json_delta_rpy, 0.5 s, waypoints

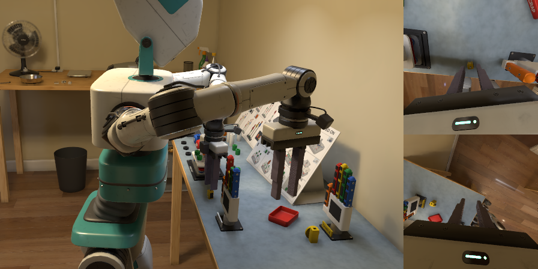R 430 -331 1118, 0 0 -100, -90 -44 0, 36. L 286 143 906, 0 -1 -100, 41 -91 1, 36. Base. Camera 210 -1227 1553, 2 95 -32, 100 -1 5

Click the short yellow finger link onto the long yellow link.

{"right": {"rotation": {"roll": 0.1, "pitch": -0.1, "yaw": 0.0}}, "left": {"position": {"x": -0.2, "y": 0.3, "z": -35.4}, "rotation": {"roll": 0.5, "pitch": 0.0, "yaw": -0.1}}}
